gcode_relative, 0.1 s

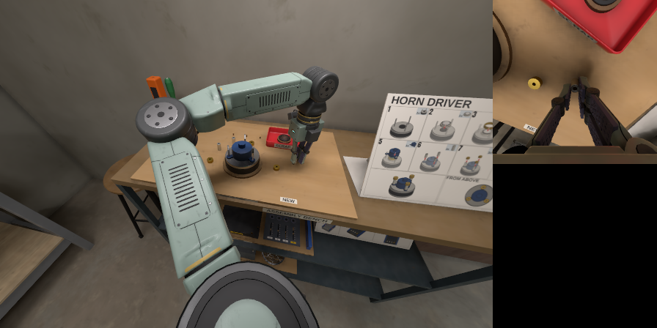R 667 -169 47, 0 0 -100, 37 -93 0, 12. Base. Camera 238 1 438, 71 1 -70, 2 -100 0

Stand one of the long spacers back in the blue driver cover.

G91 G1 X0.0 Y1.0 Z10.9 A0.0 B0.0 C0.0 S8.1
